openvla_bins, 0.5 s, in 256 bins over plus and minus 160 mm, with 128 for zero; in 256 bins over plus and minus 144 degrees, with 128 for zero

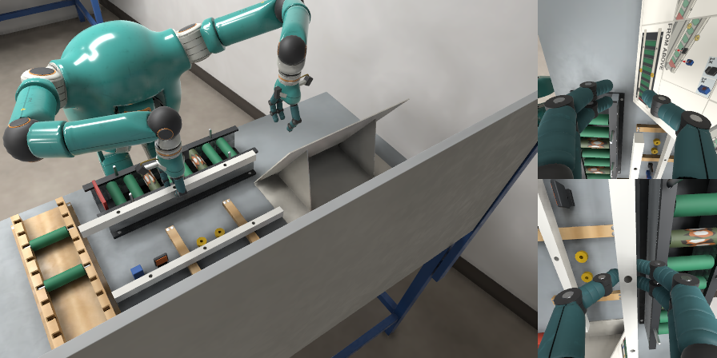R -243 25 1085, -8 62 78, -55 -68 48, 14, tips 0 -16 145, 12 15 146, -12 15 146. L 46 -168 1220, -5 66 75, 56 64 -52, 35, tips 0 27 145, 12 -26 147, -12 -26 147. Base. Camera 984, 5 -66 -75

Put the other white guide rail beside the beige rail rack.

141 196 134 128 128 128 0 128 127 129 128 128 128 128 129 128 128 128 128 128 128 128 71 128 128 128 128 128 128 128 128 128 128 128 128
